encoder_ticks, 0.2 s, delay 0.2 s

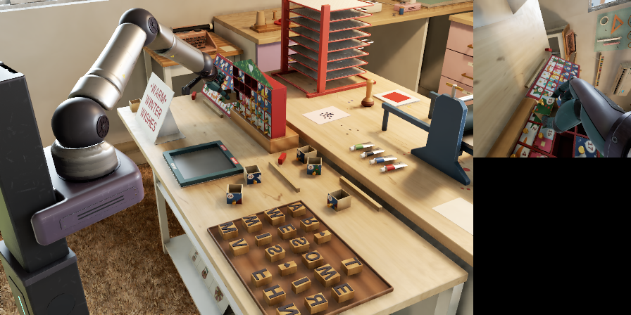R joints -33 69 -13 54 71 11 -118, 766 353 128, 61 -19 -76, 30 95 0, 25, tips 16 19 124, 15 73 126, 6 45 63, -10 43 56, -22 42 51. Torso joints 751. Base. Camera -316 -928 788, 58 65 -49, 74 -67 -3
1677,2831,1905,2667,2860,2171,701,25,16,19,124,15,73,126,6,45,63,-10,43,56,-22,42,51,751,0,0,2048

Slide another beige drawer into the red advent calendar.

1685,2829,1917,2673,2862,2165,687,10,17,32,122,17,60,123,6,45,63,-11,43,56,-21,42,50,751,0,0,2048
